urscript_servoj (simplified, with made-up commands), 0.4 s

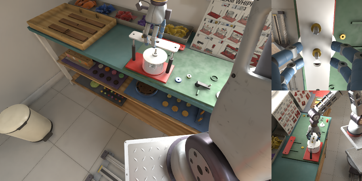R joints -7 19 108 0 52 40, 798 60 193, 0 0 -100, 84 -55 0, 50, tips 18 -33 146, 18 33 146, -18 33 146, -18 -33 146. Torso joints 355. Head -5 56. Camera 301 184 534, 55 -5 -83, -9 -100 0
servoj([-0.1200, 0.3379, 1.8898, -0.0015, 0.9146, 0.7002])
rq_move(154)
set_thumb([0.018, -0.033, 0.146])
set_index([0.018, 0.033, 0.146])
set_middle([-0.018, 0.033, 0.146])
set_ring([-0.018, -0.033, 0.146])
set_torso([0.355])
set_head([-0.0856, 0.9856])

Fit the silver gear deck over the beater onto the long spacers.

servoj([-0.1209, 0.3503, 1.8992, -0.0018, 0.8928, 0.7010])
rq_move(184)
set_thumb([0.018, -0.016, 0.142])
set_index([0.018, 0.008, 0.139])
set_middle([-0.018, 0.009, 0.139])
set_ring([-0.018, -0.008, 0.139])
